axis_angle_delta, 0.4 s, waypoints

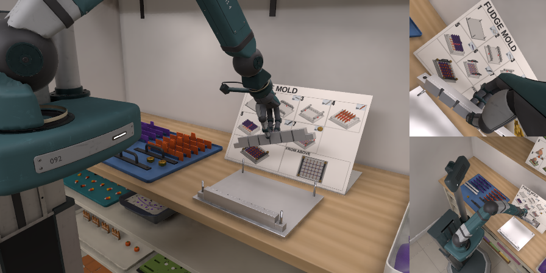R 290 564 1013, 19 -7 -98, 12 99 -5, 14, tips 16 33 124, 24 62 125, 6 62 125. Base. Camera 574 -302 1309, -48 82 -33, 86 50 0

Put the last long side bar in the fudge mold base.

position: 1.3 -0.6 -4.2; rotation: 0.85 -0.32 -0.43 3.5; gripper: 0.1; thumb: 0.2 2.3 -1.0; index: -0.2 -1.3 -0.5; middle: -0.1 -1.3 -0.6
base: 0.0 0.0 0.0
